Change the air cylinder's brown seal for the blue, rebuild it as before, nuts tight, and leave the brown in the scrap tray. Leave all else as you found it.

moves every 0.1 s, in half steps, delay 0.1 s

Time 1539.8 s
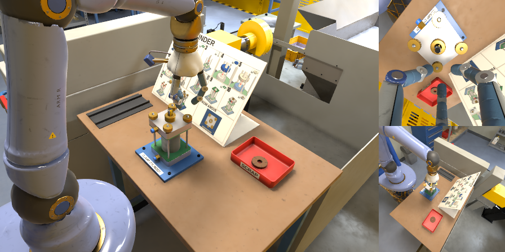C539 R501610406500600500545500589035t500475646i522513647m478513647e452528344

R509514489500470500500
R505518492500472500500
R502520498500480500500
R500520500
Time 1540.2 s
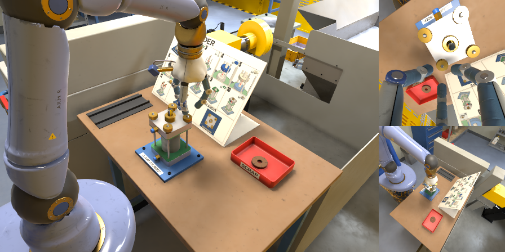C539 R503613404500600500524500597035t500475646i522513647m478513647e453528344

R498518500500498498500
R498518500
R498516500500500500500
R498516500
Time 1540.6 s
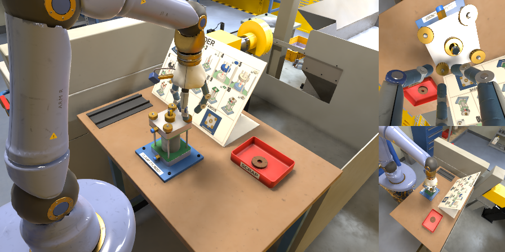C539 R503617404500600500522500598035t500475646i522513647m478513647e454528345

R498514500
R500512500
R502510500
R502510500
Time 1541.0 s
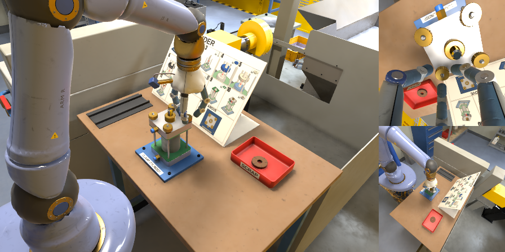C539 R503620404500600500522500598035t500475646i522513647m478513647e454528346

R500506500
hold
R500500500
hold
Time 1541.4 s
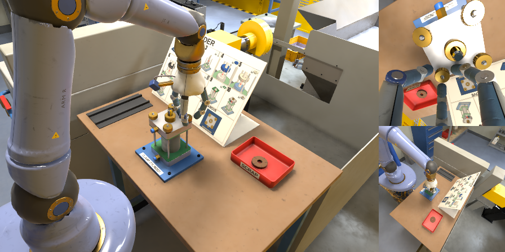C539 R503622404500600500522500598035t500475646i522513647m478513647e455528346

hold
Rt500504500i495497500m504497500
hold
Rt500504500i495497500m504498500
Rt500503499i495497498m505498498
R500500498t500513494i483490490m517491491
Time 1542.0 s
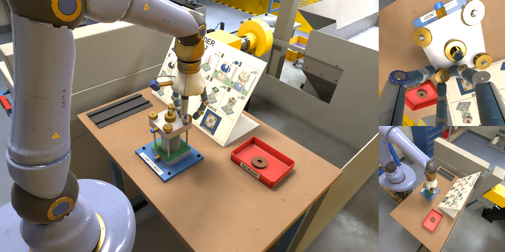C539 R503622404500600500522500598026t500479646i518511647m482510647e455529346

Rt500517492i477487486m522487487
R500498498500506500500t500514493i480488488m518489489
R500498500500520500500t500516492i477486485m521487487
R500498500500530500500t500518491i475485483m523486485
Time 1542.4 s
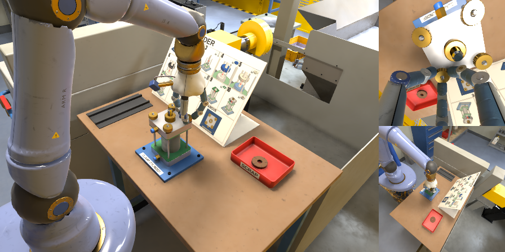C539 R503622404500600500525500597021t500482645i516509646m485510645e455529346

R500498500500534500500t500517491i476487484m522486485
R500498498500534500500t500513494i480491489m516488490
R500498498500534500500t500512494i480493489m514487490
R500498498500534500500t500514493i477493487m516484489
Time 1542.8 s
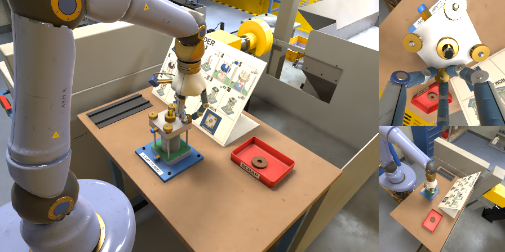C539 R503622404500600500549500587020t500482645i517507646m487512645e454529347

R502498498500534500500t500516492i474492486m518482487
R502498498500534500500t500518490i472491483m520481484
R500500500500534500500m519481485
R500500500500530500500t500518491i472492484
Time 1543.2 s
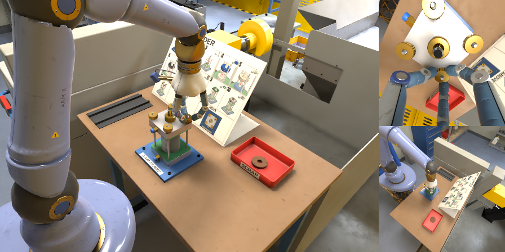C539 R503622404500600499569501572020t500482645i517506645m487512645e454529347

R502498500500522500500i472493484m518480485
R502498500500516500500
R502498500500512498500
R500500500500494500500i471494484m518479485
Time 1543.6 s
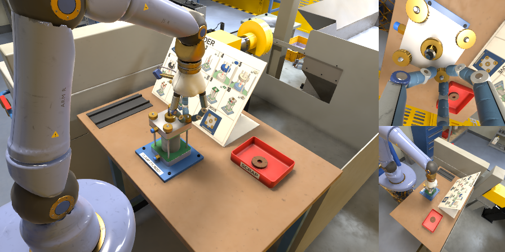C539 R503622404500600499579501561020t500482645i517506645m487511645e454529347

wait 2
R500500498500502500500i472495484m518479485
hold
Rt500510495i484495492m512489492
Rt500501500i498499500m501499500
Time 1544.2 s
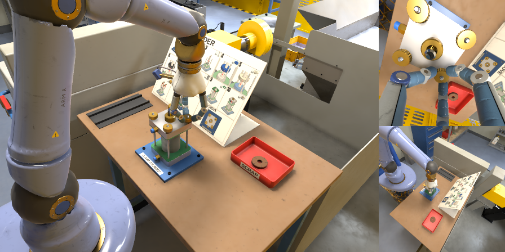C539 R503622404499600499577501564020t500482645i516507645m486511645e454529347

Rt500499500i501500500m499500500
Rt500498500i500501500m499500500
Ri500501499m498500499
R500500500t500498500i501502500m498500500
Rt500497500i502502499m497501500
Rt500498500i501502499
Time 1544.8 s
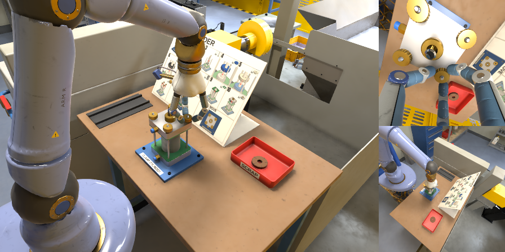C539 R503622404499600499578501563026t500478646i520508646m483513645e454529347

Ri502502500m498501500
Rt500499501i502503501m497500501
R500492500t500498501m497500501
R500476500i501502501m497500501
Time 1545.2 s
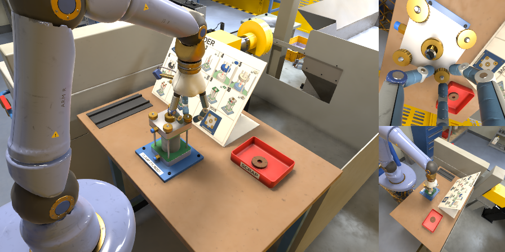C539 R503621404499600499578501563032t500476646i522511646m480513646e454529347

R500462500t500498500
R500452500i501501500
R500450500m499500500
R502456500i500501500
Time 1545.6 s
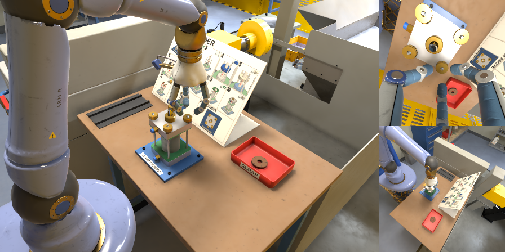C539 R503612404500600500578501563035t500474646i523512646m478513646e452528345

R502468500
hold
R500496500
hold
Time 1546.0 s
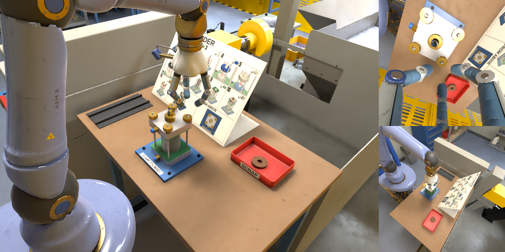C539 R503607404499600499578501563036t500474646i522513646m478513646e452527344

hold
R499482494t500494500i505503500m495503500
R497464488t500489500i510506500m490505500
R492450477t500485500i514508500m486508500
R486444466t500483500i516509500m484509500
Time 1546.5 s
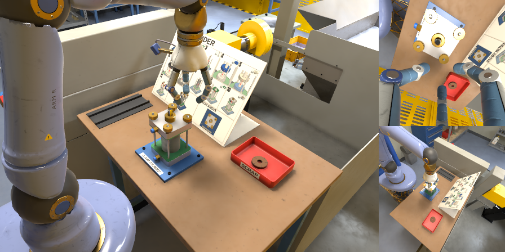C539 R502601402500600500578501563056t500463646i531518647m469518646e449527341

R477448449t500483500i516509500m484509500
R471456435t500484500i515508500m485508500
R469460428
R469464428i505503500
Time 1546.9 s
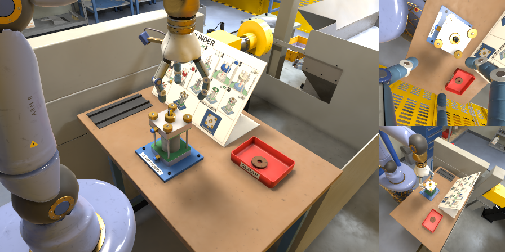C539 R496590388500600500578500563096t500444647i548528647m452528647e440525329

R471468431
R475472435m499501500
R479476448
R486482462
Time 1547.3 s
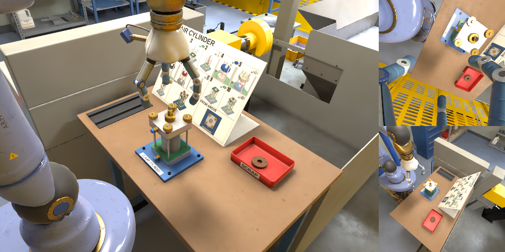C539 R490584375500600500578500563099t500442646i550529647m450529647e432525319

R492490479
hold
hold
hold
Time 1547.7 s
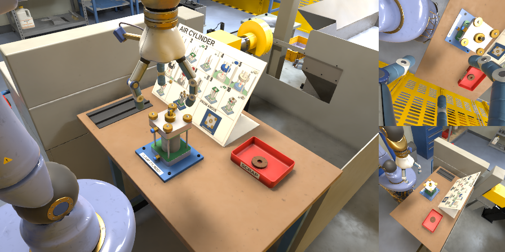C539 R489583372500600500578501563099t500442646i550529647m450529647e430525317

hold
hold
hold
hold
